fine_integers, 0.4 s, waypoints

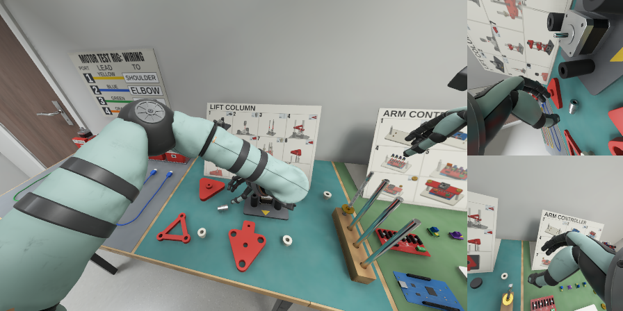R 526 -270 275, 22 33 -92, 83 -56 -1, 50, tips 13 8 104, 20 71 105, 5 71 105. L 493 108 77, -25 66 -71, -93 -36 0, 35, tips 13 -16 104, 20 -63 105, 5 -63 105. Base. Camera 190 17 465, 77 20 -60, 22 -97 -5
52622,-26957,27539,-25645,-13524,-5239,5025,1262,797,10437,1971,7062,10509,527,7103,10470,49279,10762,7654,-21129,14436,8731,3464,1297,-1587,10416,2035,-6275,10488,549,-6347,10468,0,0,0

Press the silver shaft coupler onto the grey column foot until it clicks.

52912,-30160,29234,-25492,-13890,-5166,5077,1266,799,10438,1968,7077,10509,528,7107,10465,49102,11153,6366,-21139,14441,8816,3493,1307,-1563,10417,2041,-6294,10491,545,-6355,10465,27,6,-1
